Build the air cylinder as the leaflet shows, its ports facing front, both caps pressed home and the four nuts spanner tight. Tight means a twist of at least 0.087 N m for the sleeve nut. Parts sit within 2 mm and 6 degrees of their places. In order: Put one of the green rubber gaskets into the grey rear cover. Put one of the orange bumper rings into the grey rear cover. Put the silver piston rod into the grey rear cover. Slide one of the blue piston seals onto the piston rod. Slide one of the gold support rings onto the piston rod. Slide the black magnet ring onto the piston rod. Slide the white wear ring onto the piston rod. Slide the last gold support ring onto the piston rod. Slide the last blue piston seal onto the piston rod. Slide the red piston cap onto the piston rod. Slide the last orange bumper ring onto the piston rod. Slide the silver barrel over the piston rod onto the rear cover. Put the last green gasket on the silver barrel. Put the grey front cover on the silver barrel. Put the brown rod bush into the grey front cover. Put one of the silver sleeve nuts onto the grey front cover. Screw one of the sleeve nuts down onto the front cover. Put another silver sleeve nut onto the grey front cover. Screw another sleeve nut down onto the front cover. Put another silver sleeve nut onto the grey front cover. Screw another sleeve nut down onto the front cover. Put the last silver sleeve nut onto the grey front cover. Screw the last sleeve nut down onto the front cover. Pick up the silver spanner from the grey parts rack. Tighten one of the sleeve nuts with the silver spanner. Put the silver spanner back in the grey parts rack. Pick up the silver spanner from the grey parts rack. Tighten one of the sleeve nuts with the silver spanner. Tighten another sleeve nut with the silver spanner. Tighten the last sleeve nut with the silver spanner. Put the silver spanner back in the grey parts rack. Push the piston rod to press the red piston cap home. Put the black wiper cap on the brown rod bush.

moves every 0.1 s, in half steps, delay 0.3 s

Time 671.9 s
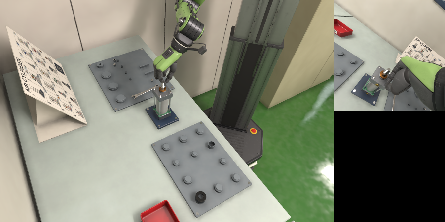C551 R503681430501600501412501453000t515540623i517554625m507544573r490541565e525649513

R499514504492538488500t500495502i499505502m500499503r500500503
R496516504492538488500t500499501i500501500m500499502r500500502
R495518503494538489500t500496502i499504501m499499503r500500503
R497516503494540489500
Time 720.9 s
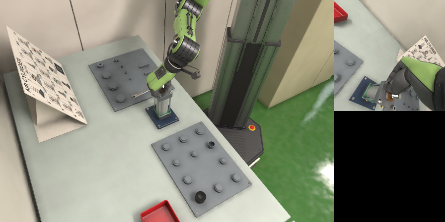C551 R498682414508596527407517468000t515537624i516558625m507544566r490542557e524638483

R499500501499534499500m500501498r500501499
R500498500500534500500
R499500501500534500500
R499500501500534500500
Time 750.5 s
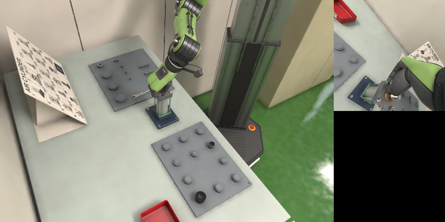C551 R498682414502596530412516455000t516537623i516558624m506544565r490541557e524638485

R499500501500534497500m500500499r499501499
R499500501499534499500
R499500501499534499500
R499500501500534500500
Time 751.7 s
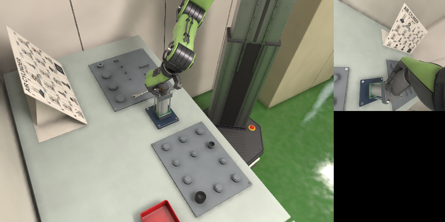C551 R498682414522596518404518523000t516539622i517555623m506545563r489543556e525637473

R500500500
Rt500497501i499502501m500499504r500498504
R500500500499492501500t500496501i499504501m500499507r500499505
R500498500497484500500t500496501i499504501m500499507r501499505
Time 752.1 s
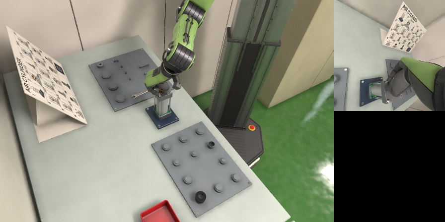C551 R498682414522596518404518522000t515536623i516558623m506545564r489543556e525637473

R500498500499476499500t500497501m500500506r501499506
R503500500500470500500t500498501i500502501
R501500499500466500500m500500502r500499504
R501500499500464500500t500499500m500500501
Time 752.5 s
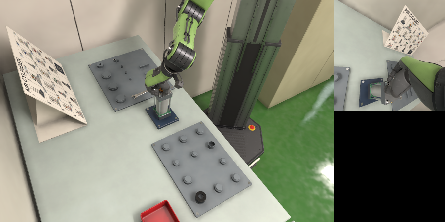C551 R498682414520596519402518512006t515532624i515562625m506543572r490541562e525637475

R503500497500466500500
R504500498501466501500
R503500500501466501500
R503500500501466501500
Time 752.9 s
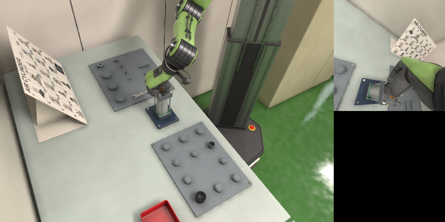C551 R498682414514596524402518488008t515530624i515564625m506543574r490540566e524637480

R504500498503466503500
R503500497503468503500
R503500497503468503500
R504500498502468504500
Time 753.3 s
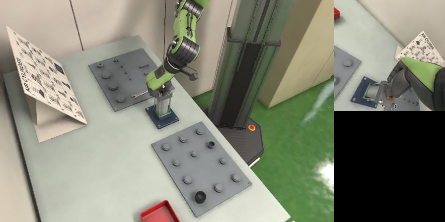C551 R498682414506596528408517464009t515530624i515564625m506543574r490540566e524638484

R503500500502472504500t500505499i500495499r500500499
R503502500503480503500t500502500i500498500r500501500
R503502500501490501500t500504499i500496499
Rt501508498i501492498m500500497r500500498
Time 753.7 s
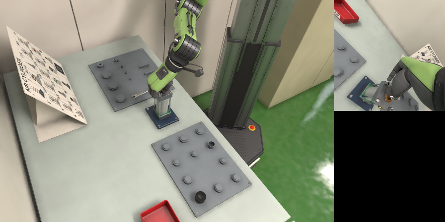C551 R498682414497595531418515445007t515531624i516562625m507543574r490540566e523638487

Rt500499500i500501500m499500500r500499500
hold
Rt500501500i500498499m500500501
Rt501508498i501491497m500500497r500501498
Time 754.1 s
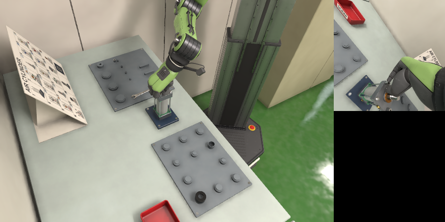C551 R498682414495595531420515441001t515535623i516559625m507544572r490541565e523638488

Rt501511497i502488496r500500497
Rm500500497r500500497
Rm500500497r500500497
Rt501509497i501491497m500500497r500500497
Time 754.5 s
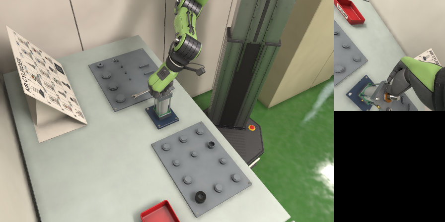C551 R498682414495595531420515442000t516536623i516559624m506544571r490540564e523638488

R500498500500506500500t500505499i500495499m500500497r500500497
R500498500499516499500t500501500i500498500m500500497r500501497
R500500500498524496500m500500497
R499500501498530496500r500501499
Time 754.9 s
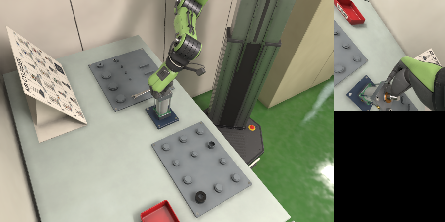C551 R498682414496595531419515443000t516536623i516558624m506544568r490540560e523638488

R497500503497534497500t500503499i500495499r500501500
R499500501497534497500m500500501
R499500501497534497500t501504499
R499500501497534497500
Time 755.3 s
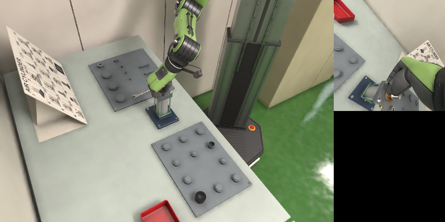C551 R498682414505596529410517460001t515535624i516559625m506544565r490542558e524638484

R499500501499534499500t501505499i501493498m500501500
R497500503499532499500m500501499r500500499
R500500503500534500500t501506498i501492497m500501498r500501499
R500500503500534500500t501507498r500501498
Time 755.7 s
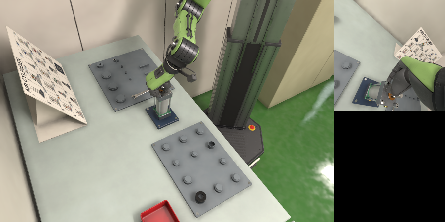C551 R498682414513596525403518483001t515536624i516559625m506544566r490542558e524638480

R500500503500534500500t501508498m500500498
R500500503500532500500i501491497
R501500501501528501500t500507498i501493498
R501500499503522500500t500504499i501495499
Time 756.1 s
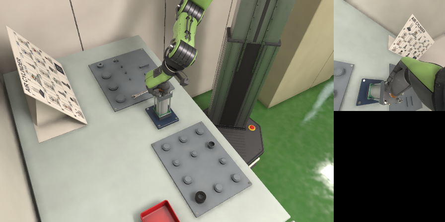C551 R498682414519596520402518507000t516537623i516556624m506545564r490543556e525637476

R500500497500512500500t500499500i500499500m500500501
R498500496500504500500t501497500i500502500r500500501
Rt501494500i499505500m500500502r500499502
Rm500499502r500499502
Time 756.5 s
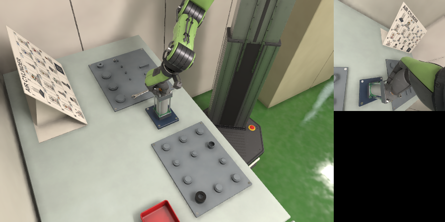C551 R498682415522596518404518523000t514539623i517555624m506545563r490543556e525637473

Rm500499503r500499502
Rt500497501i500503501m500499505r500499504
R501500501i500503501m500500506r500499505
Rt500498501i499503501m500500506r500499505
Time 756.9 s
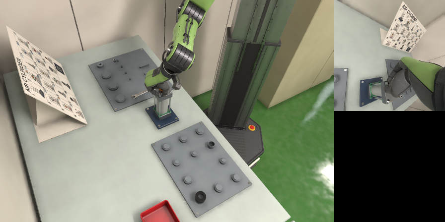C551 R498682414522596518404518523004t515533623i516560624m507544566r490542558e525637473

Rr500499504
Rt500499500
hold
Rm499500501
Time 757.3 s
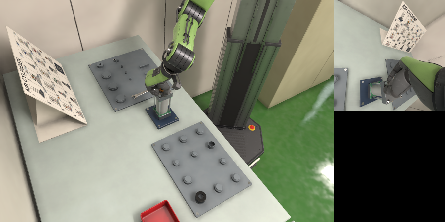C551 R498682414522596518404518523008t515531624i515563625m507544573r490540565e525637473

hold
R500500500500494500500
R501500499497486500500
R501498499497478500500
R503498500499470499500
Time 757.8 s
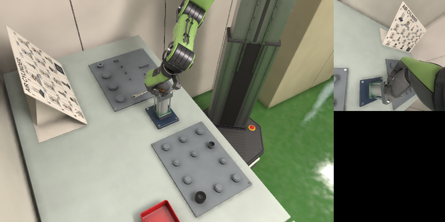C551 R498682414522596518404518523009t515530624i515563626m506544574r490540566e525637473

R503500500500466500500
R501500499500466500500
R501500499500466500500
R503500497501466501500
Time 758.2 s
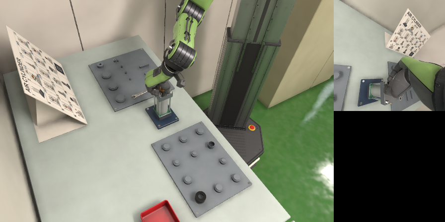C551 R498682414519596521402518505009t515530624i515563626m506544574r490540566e525637477

R501500499501466501500
R501500499501466501500
R504500498503466503500
R504500498503466503500
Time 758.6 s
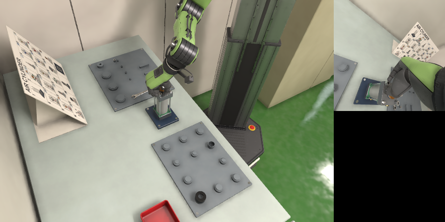C551 R498682414512596525403518481009t515530624i515563626m506544574r490540566e524638481

R503500497502468504500
R503500500502468504500t500501500i500498500
R503500500503472503500t500503499i500496499
R503502500503478503500t500501500i500499500
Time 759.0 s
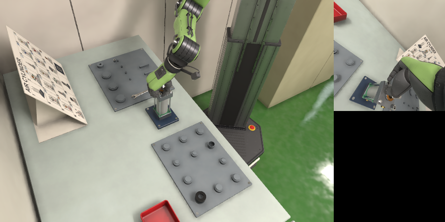C551 R498682414504596529411516458009t515530624i515563626m506544574r490540566e524638485

R503502500501486501500t500502499i500497499
Rt500506499i501493498m500500498r500500499
R500500500t501511497i502489496m500500497r500500497
Rt501509498m500500497
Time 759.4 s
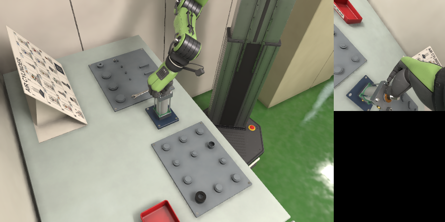C551 R498682414496595531420515442005t515532624i516561625m506544574r490540566e523638488

Rt500505499i501493498m500500497r500500497
Rt501507498i501492498m500500497r500500497
R501500499500506500500t500508497i501491497m500500497
R500500500499512499500t501509497i502490497m500500497r500500497
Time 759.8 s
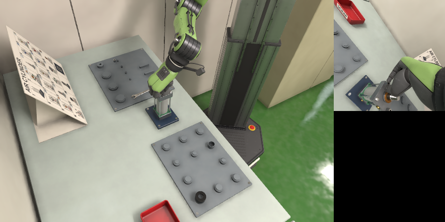C551 R498682414495595531420515441000t516536623i516557624m506544572r490540563e523638488

R500500500497522497500m500500497
R499500501498528496500m500500497r500501497
R499500501498532496500m500500497
R499500501497534497500m500500497
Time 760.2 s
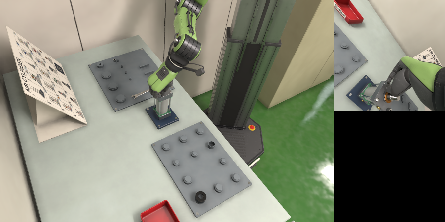C551 R498682414498595531417515446000t515536623i516557624m506544567r490540559e524638487

R499500501497534497500m500501498r500501499
R500500503497534497500
R500500503499534499500
R499500501499534499500r500501499
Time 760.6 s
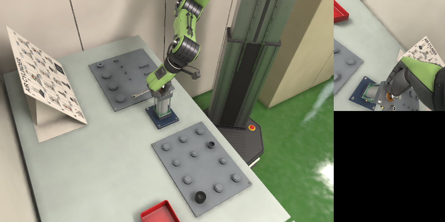C551 R498682414506596528408517464000t515536623i517557625m506544564r490541557e524638484

R500500500499534499500
R500500500500534500500
R500500503501534499500
R501500501501534499500
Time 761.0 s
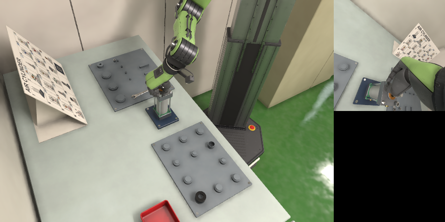C551 R498682414515596523402518490000t515536623i517557625m506545563r490542556e524637479

R500500500501530501500
R500500500501522501500t501506498
R501500501500514500500t501502500i500498499r500500501
R501500501500506500500t500499500i500502500m500500501
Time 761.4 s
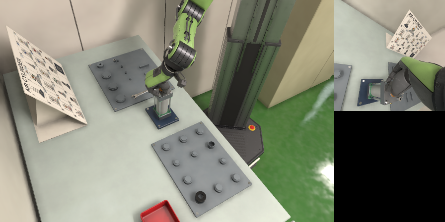C551 R498682414521596519403518515000t516539622i517554624m506545563r490543555e525637474

Rt500496500i499504500
Rt500496500i500504500m500499501r500499501
Ri499503501m500499502r500499502
Rt500497501i499504501m500499505r500499505
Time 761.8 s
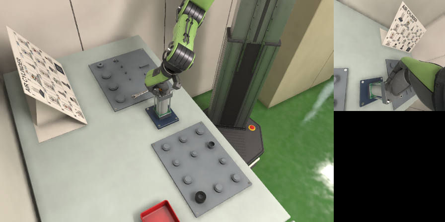C551 R498682414522596518404518523000t516538623i517556624m506545564r490543556e525637473

R501500499500494500500t500497501m500500506r500499505
R501500499500486500500t500497501m500500506r500499505
R500498500499476499500
R500498500497470500500i500501500r500499502
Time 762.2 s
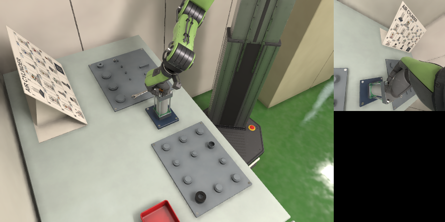C551 R498682414522596518404518523004t515534623i516561625m507544568r490541560e525637473

R501500499500466500500t500499500m500500502r500500502
R501500499500466500500r500500502
R503500497500466500500t500499501
R504500498501466501500i499501501
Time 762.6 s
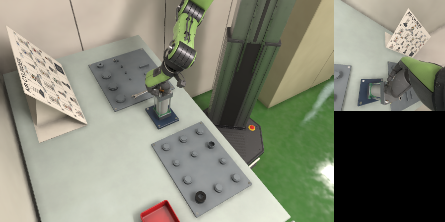C551 R498682414519596521402518505007t515531624i516562625m507544572r490540564e525637477

R503500500501466501500
R501500499501466501500
R501500499501468501500
R504500498503468503500m500500501
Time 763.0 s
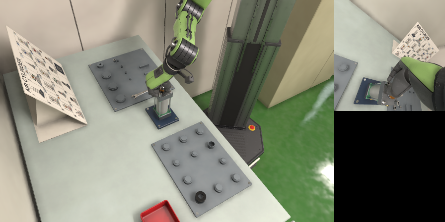C551 R498682414512596526404518481009t515530625i515564626m507544574r490540566e524638481

R504500498502466504500
R503500500502466504500t500502500i500498500
R501500499503472503500
R503502500503478503500
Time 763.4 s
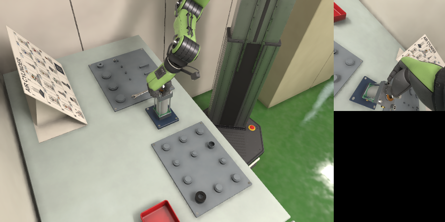C551 R498682414504596529411517458009t515530625i515564626m507544574r490540566e524638485

R503502500501486501500
hold
R500502500
Rt500502500i501497500
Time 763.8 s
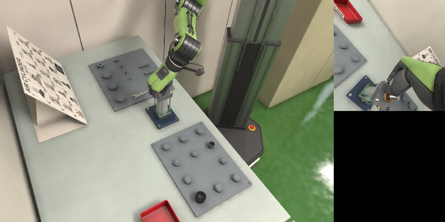C551 R498682414496595531420515442006t515532625i515562626m507544575r490540566e523638488

Rt500503499i501496499
Rt500508498i501491498m500499498r500500499
Rt501512496i502487495m500500497r500500497
Rt501512496i502486495m500500497
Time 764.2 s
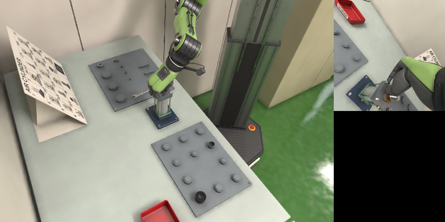C551 R498682414495595531420515441004t516533625i516561626m507544575r490540566e524638488

R500500500500506500500m500500497r500500497
R500498500499514499500i502488496m500500497r500500497
R500498500497522497500m500500497
R500500500497528497500m500500497r500500497
